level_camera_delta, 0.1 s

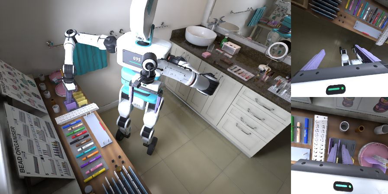R -470 890 853, -17 98 -12, -60 0 80, 20. L 53 608 584, 0 100 0, -92 0 40, 128. Base. Camera 961, 7 68 73, 99 -10 0

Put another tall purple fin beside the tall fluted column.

R500503500500500500500 B500500500
